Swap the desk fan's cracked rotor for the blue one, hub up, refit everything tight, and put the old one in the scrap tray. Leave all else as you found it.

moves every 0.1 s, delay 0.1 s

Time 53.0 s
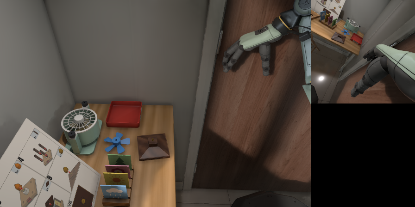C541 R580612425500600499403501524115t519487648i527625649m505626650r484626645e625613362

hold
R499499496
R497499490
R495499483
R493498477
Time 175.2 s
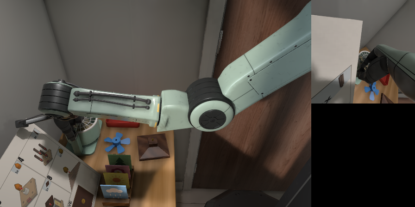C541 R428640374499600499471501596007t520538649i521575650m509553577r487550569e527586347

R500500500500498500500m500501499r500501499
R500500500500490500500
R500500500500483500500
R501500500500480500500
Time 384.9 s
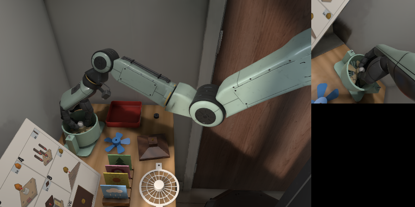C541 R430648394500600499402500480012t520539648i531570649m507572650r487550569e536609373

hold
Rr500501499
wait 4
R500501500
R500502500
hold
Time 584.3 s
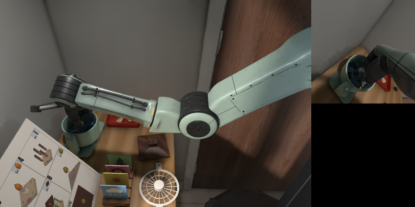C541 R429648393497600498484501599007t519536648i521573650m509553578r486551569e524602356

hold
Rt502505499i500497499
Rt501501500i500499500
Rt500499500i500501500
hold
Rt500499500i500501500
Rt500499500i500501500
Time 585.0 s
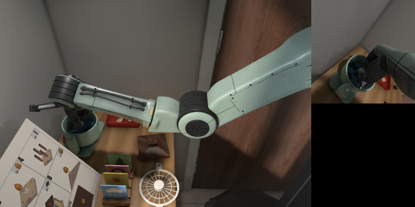C541 R429647393497600498485501599010t518535649i521574650m509553578r486551569e523602356

Rt500496500i499504500
hold
Rt501498500i500504500m500500502r500499503
Rt501501500i500503500m500501505r500499506
Rt501501500m500500505r500498507
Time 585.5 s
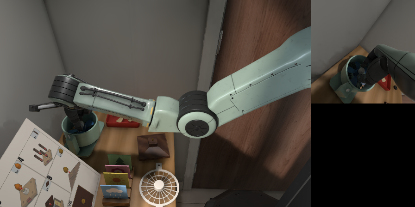C541 R429647393497600498485501599016t519531649i521579650m509553579r486550571e523602356

Rr500499506
Rm499500503r500499505
hold
Rm500500503
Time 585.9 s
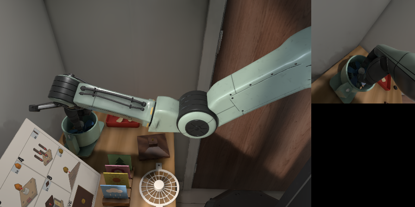C541 R429647393497600498485501599016t519532649i521580650m508553584r486548578e523602356

R500500500500498500500m500500503
R500500499500491500500
R500500499500484500500m500500502
R501501500501479500500m500500502
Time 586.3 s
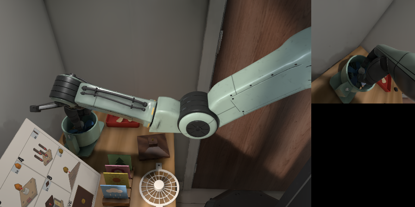C541 R428647393497600498479501598016t519532649i521581650m508553587r486548579e525603356

R501500500501476500500
R500500500500472501500m500499501
R500499501500469501500
R501500501500468501500
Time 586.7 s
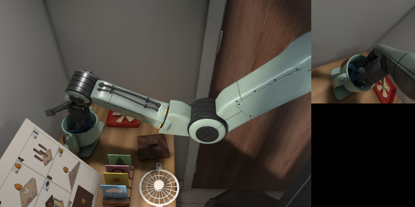C541 R429648393498600498445500583015t519532649i521581650m508553589r486548579e533610358

R500500501500467501500
R500500500500467501500
R500500500500467501500
R500500500500467500500
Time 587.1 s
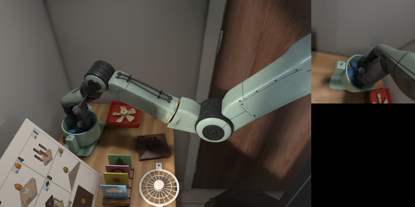C541 R429647393499600498411499546015t519532649i521580650m508552589r486548579e539614363

R500499500500467500500
R500499500499467501500
R500500500499467501500
R500500500499467500500
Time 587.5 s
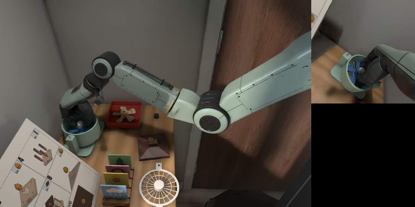C541 R430647394499600499400499497015t519532649i521580650m508552589r486548579e538612370

R500500500499468500500
R500499500500470500500
R500499500500472500500
R500499500500476499500
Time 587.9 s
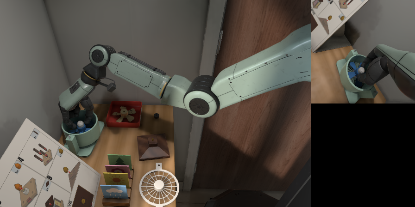C541 R430647394499600499413499450015t519532649i521580650m508552589r486548579e531603378

R501500500500480498500
R501500499500486498500
R500500500500494499500
hold
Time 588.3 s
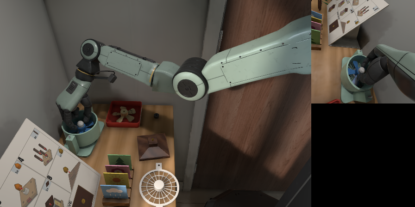C541 R430648394501600500433500426015t519532649i521580650m508552589r486548579e523592383

R500499500500500500500
hold
Rt500503500i500497500
Rt500505500i500495500
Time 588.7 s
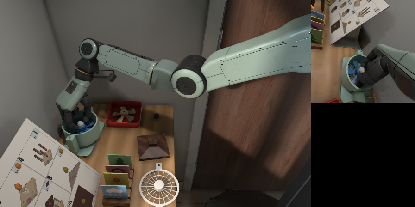C541 R430647395501600500434500425015t519532649i521580650m508552589r486548579e523591383

R499500499i500495500
Rt500504500i500495500
Rt500499500i500495500
R500499500t500501500i500499500
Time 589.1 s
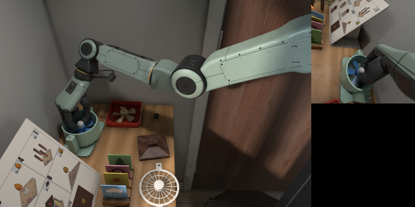C541 R430647394501600500434500425008t519536649i521575650m508552589r486548579e523591383

Rt501505499i501496499m500500499r500500499
Rt501507498i501495498m500500496r500500497
Rr500500496
Rt500507498i500494498m500500496
Rm500500496r500500497
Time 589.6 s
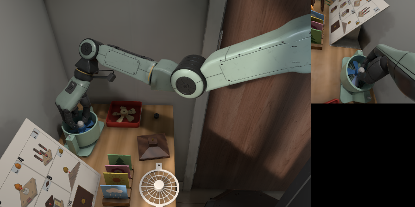C541 R430647394501600500434500425007t520537648i521574650m508552586r486548576e523591383

Ri501493499m500500496r500500497
Rm500500496r500500497
Rt501507499r500501497
Ri501493498m500501497
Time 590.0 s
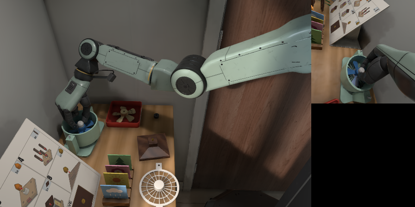C541 R430647394501600500434500425007t519537648i521574651m508552581r486548572e523591383

R500500500500502500500r500501498
R500500500500506500500r500501498
R500500500500510500500
R500500500500512500500
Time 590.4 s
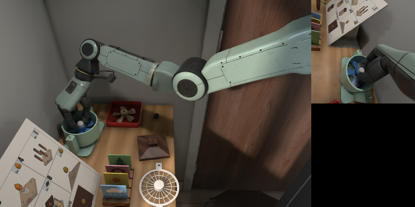C541 R429647394501600499428500431008t519536649i521573650m508553578r486550569e525594382

R500500500500514500500
R500500500500516500500
R501500500500518500500
R500500500500520500500
